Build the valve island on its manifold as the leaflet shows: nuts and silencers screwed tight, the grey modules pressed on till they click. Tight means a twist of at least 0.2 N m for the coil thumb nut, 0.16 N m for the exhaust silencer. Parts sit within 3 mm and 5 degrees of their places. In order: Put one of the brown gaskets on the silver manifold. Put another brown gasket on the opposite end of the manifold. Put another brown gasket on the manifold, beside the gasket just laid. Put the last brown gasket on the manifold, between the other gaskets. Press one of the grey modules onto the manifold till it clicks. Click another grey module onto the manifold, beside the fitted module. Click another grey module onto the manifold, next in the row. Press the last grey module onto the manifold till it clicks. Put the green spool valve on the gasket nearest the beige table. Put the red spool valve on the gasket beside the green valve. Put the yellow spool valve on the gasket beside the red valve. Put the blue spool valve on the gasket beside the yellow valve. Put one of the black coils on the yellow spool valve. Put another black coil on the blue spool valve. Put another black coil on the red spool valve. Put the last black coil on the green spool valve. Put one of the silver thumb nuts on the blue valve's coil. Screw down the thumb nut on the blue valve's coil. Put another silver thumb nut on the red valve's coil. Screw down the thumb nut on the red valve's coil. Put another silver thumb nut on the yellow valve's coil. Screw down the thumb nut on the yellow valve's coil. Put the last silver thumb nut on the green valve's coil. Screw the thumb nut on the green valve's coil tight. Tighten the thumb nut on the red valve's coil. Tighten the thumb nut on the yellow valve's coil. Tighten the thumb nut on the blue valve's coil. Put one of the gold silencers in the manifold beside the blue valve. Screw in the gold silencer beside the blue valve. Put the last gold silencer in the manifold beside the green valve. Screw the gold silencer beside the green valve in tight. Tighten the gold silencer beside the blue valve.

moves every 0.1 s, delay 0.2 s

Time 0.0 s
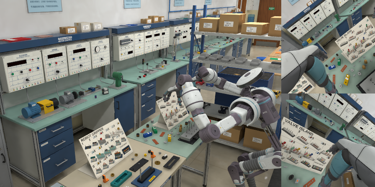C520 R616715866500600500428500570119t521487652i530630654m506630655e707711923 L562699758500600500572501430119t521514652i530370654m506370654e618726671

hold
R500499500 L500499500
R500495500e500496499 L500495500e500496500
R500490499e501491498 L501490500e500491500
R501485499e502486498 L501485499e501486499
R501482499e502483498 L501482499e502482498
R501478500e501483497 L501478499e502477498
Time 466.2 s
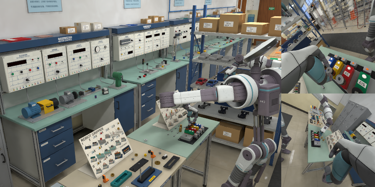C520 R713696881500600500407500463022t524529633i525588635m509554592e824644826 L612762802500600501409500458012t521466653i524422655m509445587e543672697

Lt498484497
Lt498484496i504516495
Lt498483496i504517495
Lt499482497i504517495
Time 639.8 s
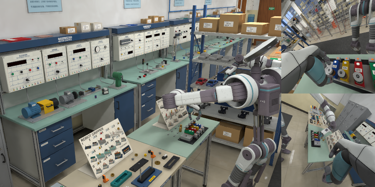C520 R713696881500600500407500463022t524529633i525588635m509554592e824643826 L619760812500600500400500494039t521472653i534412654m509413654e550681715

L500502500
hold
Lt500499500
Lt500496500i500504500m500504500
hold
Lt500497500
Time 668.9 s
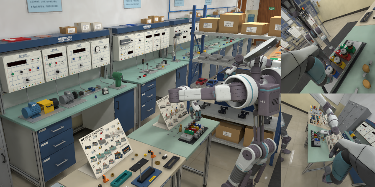C520 R713696881500600500407500463022t524529633i525588635m509554592e824644826 L620762813501600500449500586037t521471653i534413654m509413654e564680743

L498496498500484500500
L499499499500482500500
L499500500500481500500e491501485
L499500500500481500500
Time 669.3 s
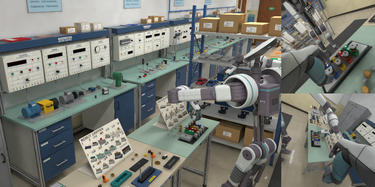C520 R713696881500600500407500463022t524529633i525588635m509554592e824644826 L619760812500600500436500577039t522471653i534412654m509412654e561680739

L499500499500481500500
L499500499500481499500
L499500499501481499500
L499500499501481500500e491499482
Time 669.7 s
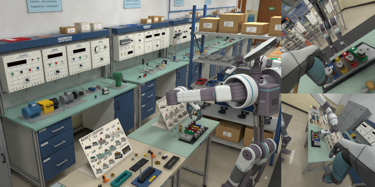C520 R713696881500600500407500463022t524529633i525588635m509554592e824644826 L619760812499600500417499556039t522471653i534412654m509412654e558681733

L500500499500481500500
L499499500500481500500
L499501499500481499500
L499500500501482499500
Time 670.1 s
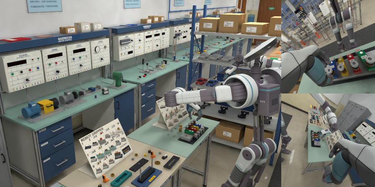C520 R713695881500600500407500463022t524529633i525588635m509554592e824644826 L619759812499600500405499531039t522471653i534412654m509412654e554681725

L499499500501484500500e493497484
L499500499501487500500
L500500500501489500500
L500501499500493499500
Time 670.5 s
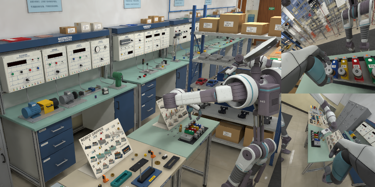C520 R713696881500600500407500463022t524529633i525588635m509554592e824644826 L619760812499600499400499506039t522472653i534412654m509412654e551681718

L500500500500497499500
hold
hold
hold
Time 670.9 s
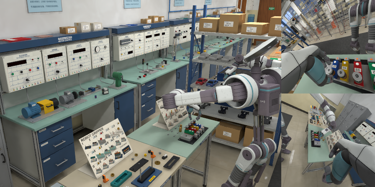C520 R713696881500600500407500463022t524529633i525588635m509554592e824644826 L619760812500600499400500495039t522472653i534412654m509412654e550681715

L502502501
L503503502
L502504501
L500504501
L500503500
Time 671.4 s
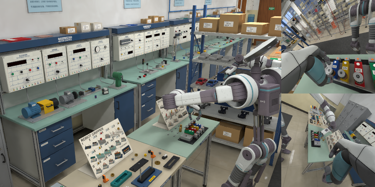C520 R713696881500600500407500463022t524529633i525588635m509554592e824644826 L619760812500600500400500495039t522471653i534412654m509412654e550681715

L500502500
Lt500499500i500501500m500501500
Lt500496500i500504500m500504500
hold
Lt500496500i500504500m500504500
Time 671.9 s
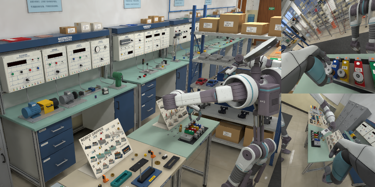C520 R713696881500600500407500463022t524529633i525588635m509554592e824644826 L619762812500600500400500495038t522471653i534412654m509413654e551682715

Lt500497500i500504500m500504500
Lt500497500i500504500m500504500
Lt499497500i500505500m500504500
Lt499497500i500505500m500504500
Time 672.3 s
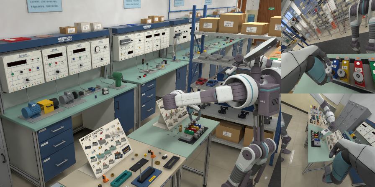C520 R713696881500600500407500463022t524529633i525588635m509554592e824644826 L619762812500600500400500495028t522466653i534418654m509418654e551682715

Lt500497500i500505500m500504500
Lt500496500i500505500m500504500
Lt500501500i499500500m500504500
Lm500504500
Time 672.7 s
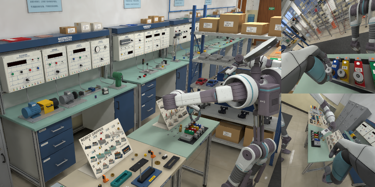C520 R713696881500600500407500463022t524529633i525588635m509554592e824644826 L619762812500600500400500495020t521464653i534423655m509423654e551682715

Lt500496499i499503499m500501499
Lt501486497i499508498m500504498
Lt502481495i499511497m499507496
hold
hold
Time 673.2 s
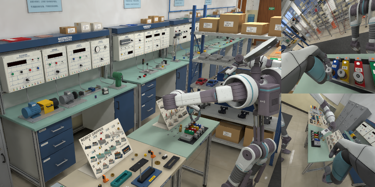C520 R713696881500600500407500463022t524529633i525588635m509554592e824644826 L619762812500600500400500495017t521462653i534424655m509426654e551682715

L501500500500505500500i498510497m500505498
L501500500500511500500
L501500500500513500500e504498514
L501500500500514500500t501481494i498512496m500505498
